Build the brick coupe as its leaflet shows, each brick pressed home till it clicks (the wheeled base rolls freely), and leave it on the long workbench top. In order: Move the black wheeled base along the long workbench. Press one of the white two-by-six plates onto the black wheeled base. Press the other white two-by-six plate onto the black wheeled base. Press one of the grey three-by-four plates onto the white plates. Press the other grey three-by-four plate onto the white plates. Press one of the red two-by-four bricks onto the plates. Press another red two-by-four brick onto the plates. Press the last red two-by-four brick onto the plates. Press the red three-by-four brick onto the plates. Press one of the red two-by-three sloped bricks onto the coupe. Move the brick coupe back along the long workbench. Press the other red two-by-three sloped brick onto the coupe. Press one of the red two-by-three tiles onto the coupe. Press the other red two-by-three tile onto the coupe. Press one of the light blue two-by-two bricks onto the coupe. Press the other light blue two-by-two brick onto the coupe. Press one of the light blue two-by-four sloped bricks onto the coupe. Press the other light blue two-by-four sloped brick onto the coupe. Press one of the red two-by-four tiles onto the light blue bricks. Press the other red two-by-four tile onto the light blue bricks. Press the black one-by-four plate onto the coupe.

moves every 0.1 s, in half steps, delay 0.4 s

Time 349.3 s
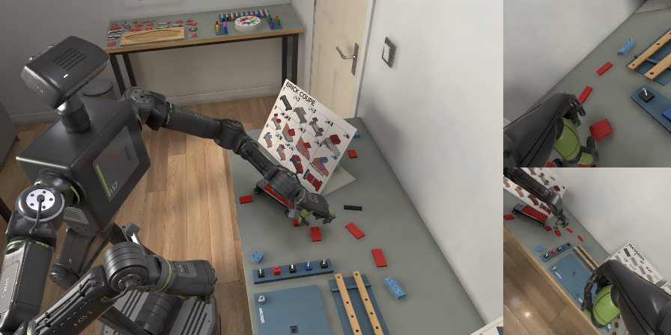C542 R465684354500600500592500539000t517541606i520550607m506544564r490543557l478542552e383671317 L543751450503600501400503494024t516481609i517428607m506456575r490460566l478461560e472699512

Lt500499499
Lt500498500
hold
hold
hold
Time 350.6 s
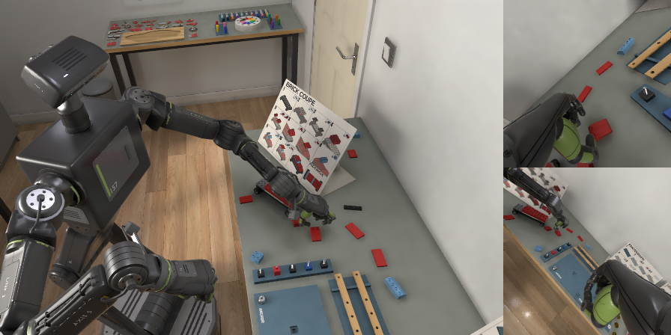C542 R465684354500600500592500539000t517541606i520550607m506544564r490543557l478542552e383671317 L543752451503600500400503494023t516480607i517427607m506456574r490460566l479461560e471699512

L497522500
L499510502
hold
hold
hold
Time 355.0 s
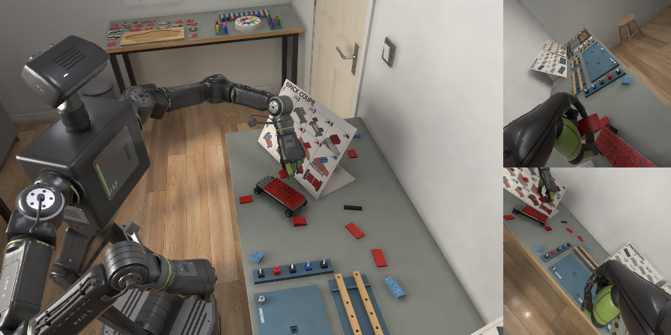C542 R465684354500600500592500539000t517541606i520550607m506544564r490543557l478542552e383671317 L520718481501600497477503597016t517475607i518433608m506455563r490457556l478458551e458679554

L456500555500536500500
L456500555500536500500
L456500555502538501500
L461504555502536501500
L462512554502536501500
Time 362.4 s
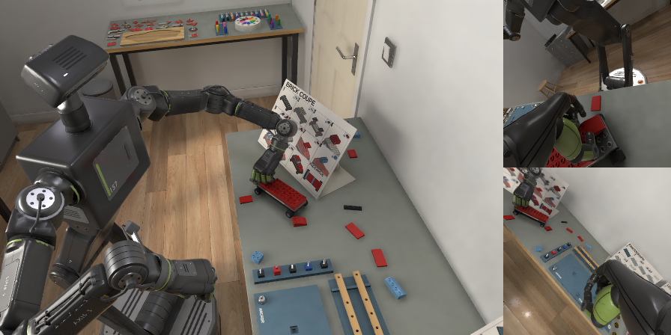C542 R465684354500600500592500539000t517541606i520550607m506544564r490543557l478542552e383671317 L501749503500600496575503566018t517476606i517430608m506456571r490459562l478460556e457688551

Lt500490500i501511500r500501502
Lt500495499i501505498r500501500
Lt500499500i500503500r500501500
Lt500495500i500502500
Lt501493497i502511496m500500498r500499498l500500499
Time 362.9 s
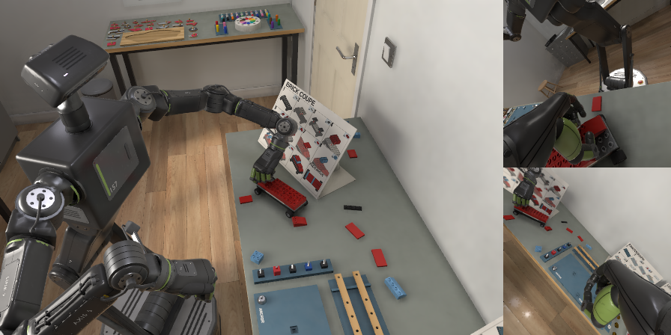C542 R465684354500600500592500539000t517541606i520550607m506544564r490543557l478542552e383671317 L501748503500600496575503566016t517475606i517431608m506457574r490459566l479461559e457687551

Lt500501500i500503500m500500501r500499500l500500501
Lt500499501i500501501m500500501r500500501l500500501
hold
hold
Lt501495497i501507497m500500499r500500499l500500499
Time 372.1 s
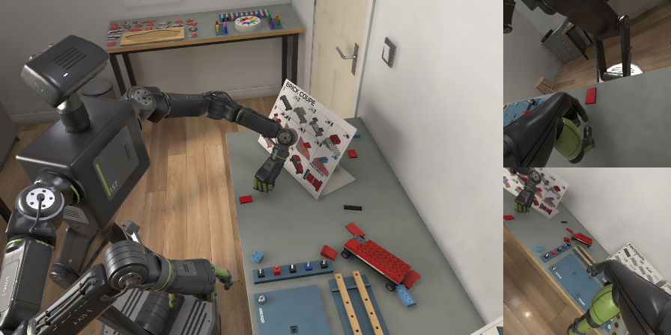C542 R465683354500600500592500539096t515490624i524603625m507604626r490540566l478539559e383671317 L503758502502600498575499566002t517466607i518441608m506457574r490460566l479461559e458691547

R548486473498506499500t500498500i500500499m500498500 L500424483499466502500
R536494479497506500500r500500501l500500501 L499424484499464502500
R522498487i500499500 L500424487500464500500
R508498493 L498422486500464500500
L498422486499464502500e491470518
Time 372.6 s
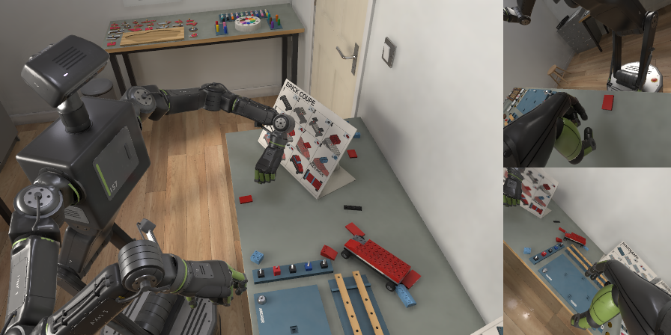C542 R476677348500600501594500535077t515503625i524595626m506595625r490540565l479539559e394670319 L503742499503600499558499581005t517468607i518438608m506457574r490460566l479461559e455686553

L499422484499466502500e494470515
L499424482499466502500e497472510
L499424482500464500500
L499424484500464500500
L499426484499466502500
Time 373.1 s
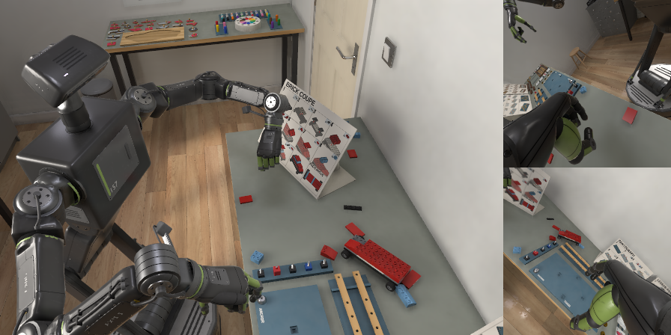C542 R482677345499600500595501533082t515498625i524596625m506595625r490540566l479539560e399670321 L504721495502600500527499596006t517468607i518438608m506457574r490460566l479461559e452678560

L499426484499466502500
L499424484500464500500
L499424484500464500500
L499426482499464502500
L500438477499466502500
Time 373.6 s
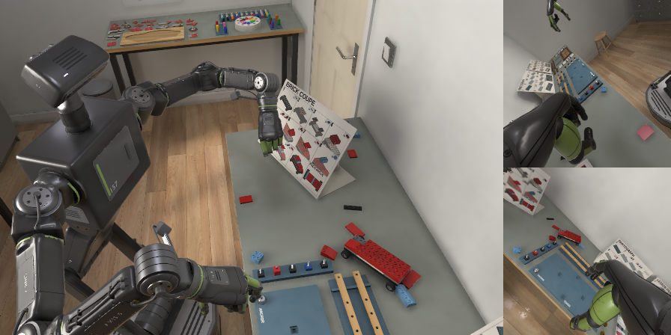C542 R482677345500600500595500533082t515498625i524595626m506595625r490540566l479539560e399670321 L504700490501600500494500600006t517468607i518438608m506457574r490460566l479461559e451671562

L500462477500468500500
L499490479500472500500
L497514488499478502500
L498522496500484500500
hold
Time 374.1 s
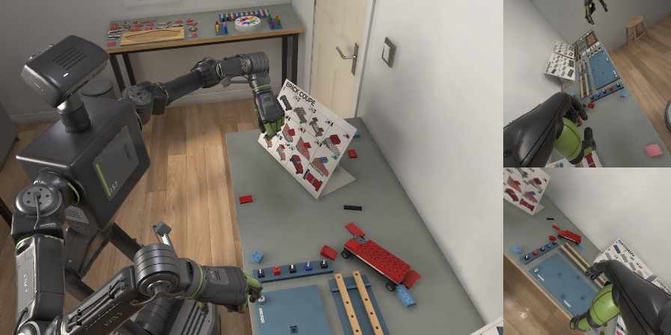C542 R482677345500600500595500533082t515498625i524595626m506595625r490540566l479539560e399670321 L504681485500600500461500592006t517468607i518438608m506457574r490460566l479461559e455667560

L497502500
hold
hold
hold
hold
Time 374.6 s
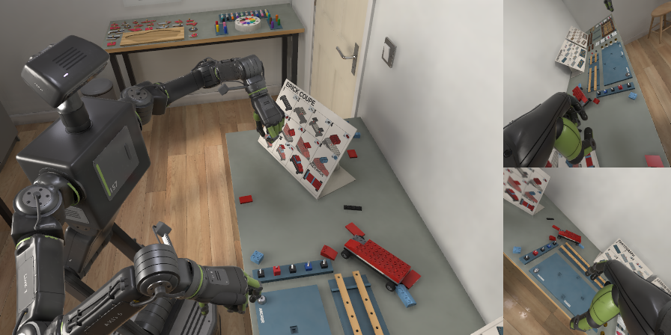C542 R482677345500600500595500533082t515498625i524595626m506595625r490540566l479539560e399670321 L505683482500600500445500584006t517468607i518438608m506457574r490460566l479461559e455667560

R497498500
hold
R497498498
hold
R497498500
hold
B504502506
B513507519
B523513535
B532519549
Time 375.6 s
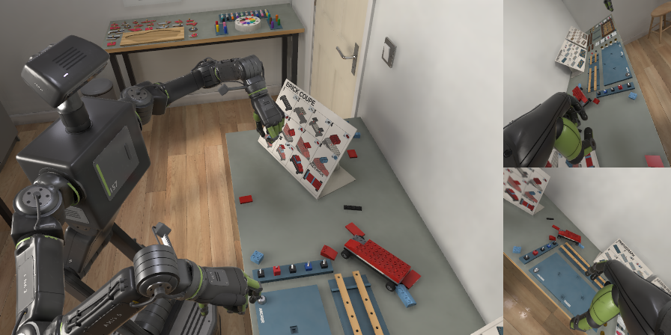C542 R482677344500600500595500533082t515498625i524595626m506595625r490540566l479539560e399670321 L504683482500600500445500584006t517468607i518438608m506457574r490460566l479461559e455667560

B538524560
L507504508499500502500 B542527566
R499498504500500500500 B544528569
B543527567
B539524561
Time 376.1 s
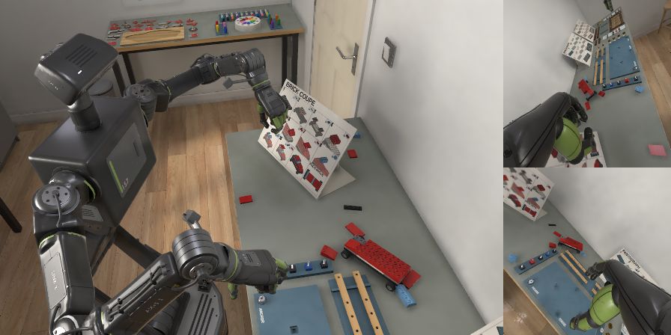C542 R500677357500600500591500542082t515498625i524595626m506595625r490540566l479539560e422670326 L510682496501600501437500578006t517468607i518438608m506457574r490460566l479461559e454667569

B532519551
B524514539
B514509523
hold
hold
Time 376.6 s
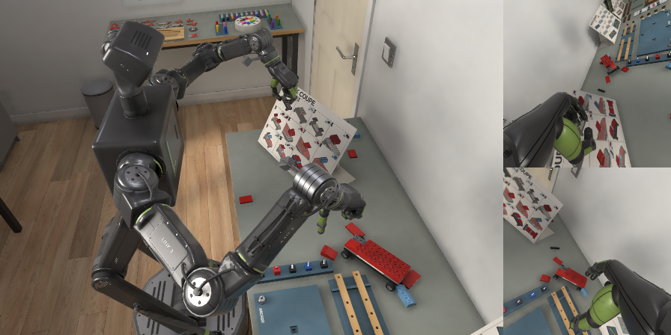C542 R547677401499600500578501563082t515498625i524595626m506595625r490540566l479539560e477670349 L522683537500600500420500560006t517468607i518438608m506457574r490460566l479461559e448667593

hold
hold
R506500505
L505502504
hold
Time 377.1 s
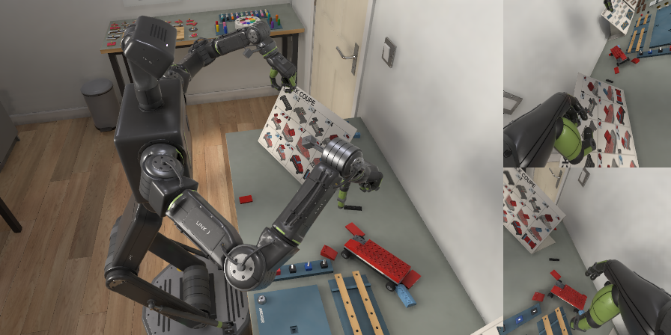C542 R557677416500600500572500569082t515498625i524595626m506595625r490540566l479539560e492670359 L521683550500600500416500554006t517468607i518438608m506457574r490460566l479461559e444667600

hold
hold
hold
R513518500
R527540501
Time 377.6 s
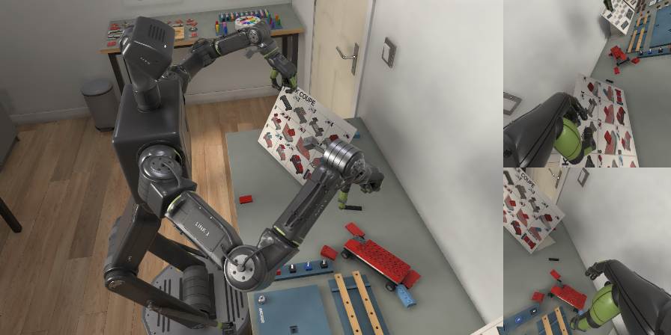C542 R558677416500600500573500569082t515498625i524595626m506595625r490540566l479539560e492670359 L522683550500600500416500554006t517468607i518438608m506457574r490460566l479461559e444667600

R535566504
R539584505
R542592504
R542594507
R542596507
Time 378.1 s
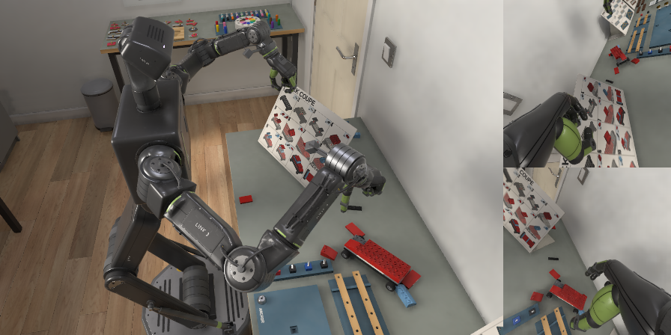C542 R561681415500600500573500569082t515498625i524595626m506595625r490540566l479539560e493672360 L521683550500600500416500554006t517468607i518438608m506457574r490460566l479461559e444667600

R541596506
R541596506
R541594506
R541590506
R539584505
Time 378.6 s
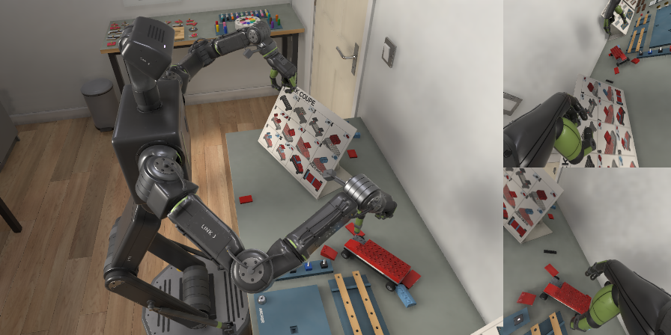C542 R573707417499600500572501569082t515498625i524595626m506595625r490540566l479539560e494682365 L521683550500600500416500554006t517468607i518438608m506457574r490460566l479461559e444667600

R525568504
R509548502
R500522500
R498504499
hold
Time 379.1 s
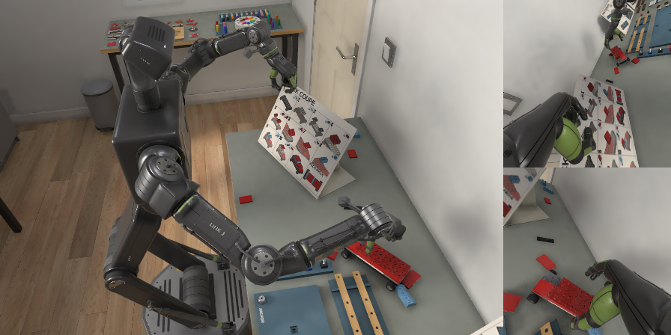C542 R584733419499600500572501569082t515498625i524595626m506595625r490540566l479539560e498691376 L522683550500600500416500554006t517468607i518438608m506457574r490460566l479461559e444667600

hold
hold
hold
hold
hold
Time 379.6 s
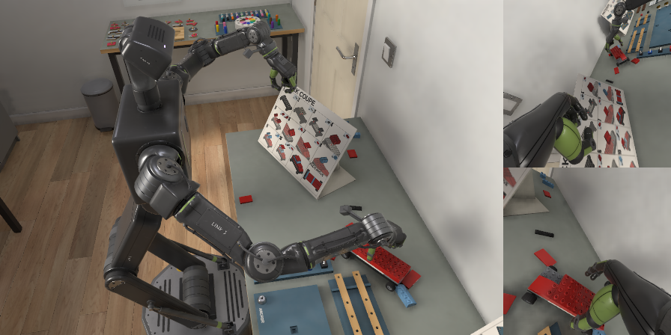C542 R586740419500600500573500569082t515498625i524595626m506595625r490540566l479539560e498693378 L521683550500600500416500554006t517468607i518438608m506457574r490460566l479461559e444667600

hold
R500512497
R501528498
R501538498
R501538498501500498500
R498534499
R497526498e504502505
R497512498e503498502
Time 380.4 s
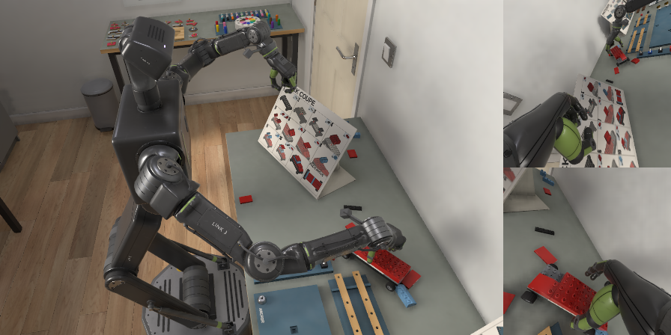C542 R586744419500600500573500569082t515498625i524595626m506595625r490540566l479539560e499694379 L521683550500600500416500554006t517468607i518438608m506457574r490460566l479461559e444667600

hold
hold
Rt500504500i500496500m500495500
hold
Ri500496500m500495500
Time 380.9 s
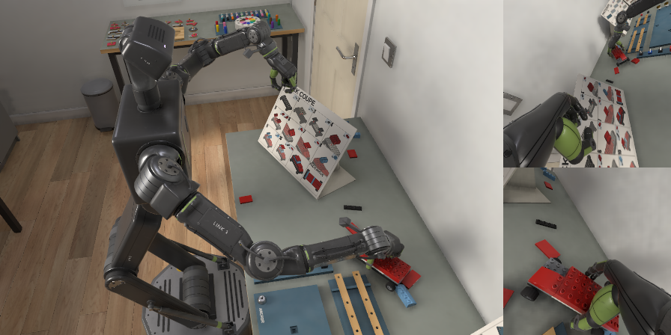C542 R587751418500600500573500569082t515498625i524595626m506595625r490540566l479539560e498696381 L522683550500600500416500554006t517468607i518438608m506457574r490460566l479461559e444667600

Rt500503500i500496500m500495500
Rt500503500i500496500m500495500
Rt500503500i500496500m500495500
Rt500503500i500496500m500495500
Rt500503500i500495500m501500500
Rt500503500i500495500m500501500
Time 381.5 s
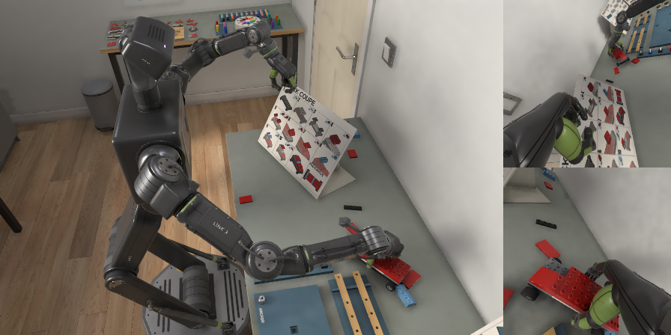C542 R587751419500600500573500569072t515503625i524590626m506589625r490540566l479539560e498696381 L522683550500600500416500554006t517468607i518438608m506457574r490460566l479461559e444667600

Rt500503500i501500500
Rt500503500i500501500
Rt500504500
Rt500509500i499494500m500495500r500500499l500500499
Rt501524497i499485499m500487498r500500497l500500497
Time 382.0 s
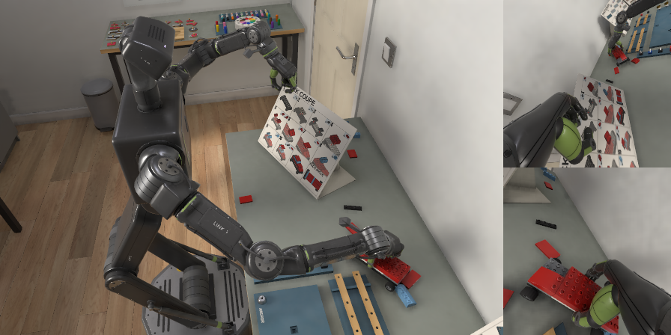C542 R587751419500600500572500569063t515507625i524584626m506586625r490540566l479539560e498696381 L522683550500600500416500554006t517468607i518438608m506457574r490460566l479461559e444667600

Rt503540490i498477497m500479495l501500497
Rt504545487i498475496m500478494r500500497l501501497
Rt504546485i498473494m499476493r500500497l501501498
Rm499475493r500500497l500500498
Rr500500497l500500498
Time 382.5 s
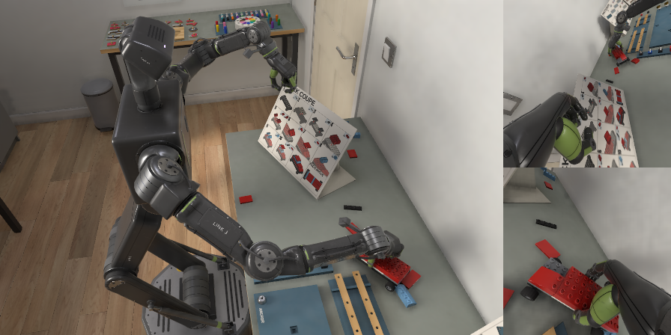C542 R587751418500600500573500569059t515510625i524584626m506584626r490540565l479539559e498696381 L521683550500600500416500554006t517468607i518438608m506457574r490460566l479461559e444667600

Rt504546485i498474495r500500497l500500498
Rm500477493l500501498
Rr500501497l500501498
hold
R498496499
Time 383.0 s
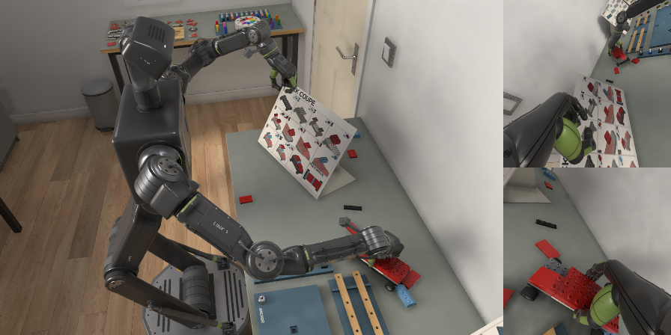C542 R587751419500600500573500569056t515511624i524582625m506583625r490540560l479540554e498696381 L522683550500600500416500554006t517468607i518438608m506457574r490460566l479461559e444667600

R497482500r499501499l500501499
R494470508500498500500
R482468527
R467476547r500502499
R456484562
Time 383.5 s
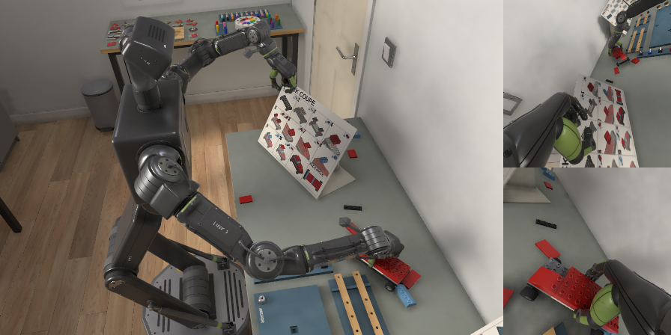C542 R587751418500600500573500569056t516511624i524582625m506583625r490541557l478541552e498696381 L522683550500600500416500554006t517468607i518438608m506457574r490460566l479461559e444667600

R452488567
R449492564
R447494560
R444494558
R442492557
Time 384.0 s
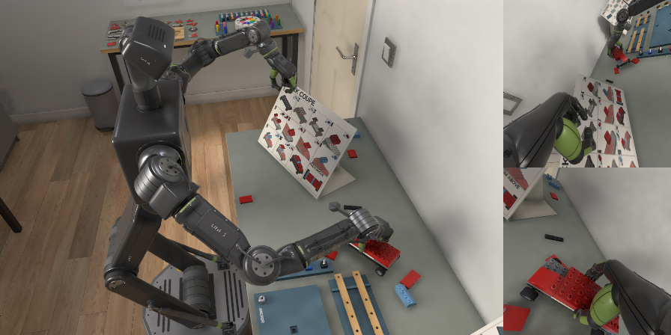C542 R579745430500600500572500569056t516511624i524582625m506583625r490543556l478542551e496696378 L521683550500600500416500554006t517468607i518438608m506457574r490460566l479461559e444667600

R442494554500502500500
R441496551500506500500
R440498550500510500500
R437498547502512501500
R431500545502514501500
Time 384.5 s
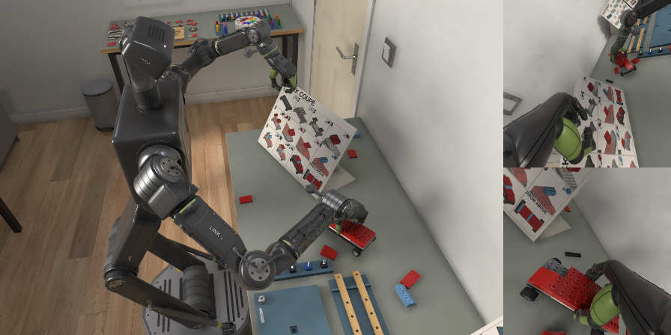C542 R564744446500600500572500569056t516511624i524582625m506583625r490543556l478542551e493700377 L522683550500600500416500554006t517468607i518438608m506457574r490460566l479461559e444667600

R429500544500516500500
R428500538500518500500e490524517
R426500532500518500500
R424502528499516502500
R426504524499512502500
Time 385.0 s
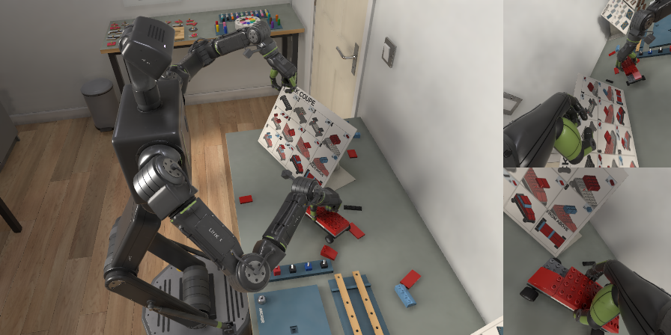C542 R547744460500600500580499561056t516511624i524582625m506583625r490543556l478542551e489707379 L522683550500600500416500554006t517468607i518438608m506457574r490460566l479461559e444667600

R431508518500508500500
R442510511500506500500
R460516507
R477518500
R490512497
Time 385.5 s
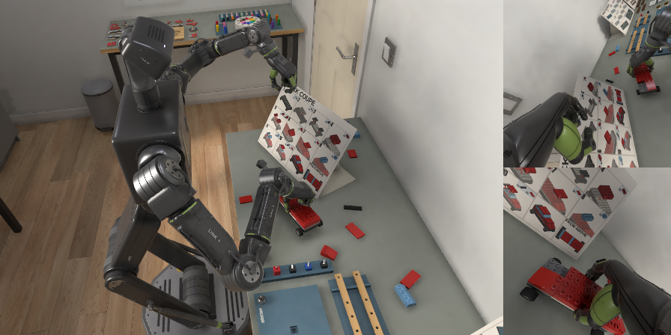C542 R527746468500600500588500548056t516511624i524582625m506583625r490543556l478542551e485714384 L521683550500600500416500554006t517468607i518438608m506457574r490460566l479461559e444667600

hold
hold
hold
hold
hold
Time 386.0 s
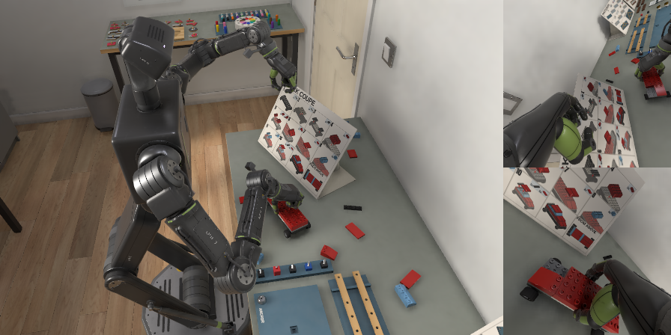C542 R520750470500600500588500547056t516511624i524582625m506583625r490543556l478542551e480718385 L521683550500600500416500554006t517468607i518438608m506457574r490460566l479461559e444667600

R500498497
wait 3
R497498498
R497500498
R497502498
R498504499
R498506499
R498504499
R498496499
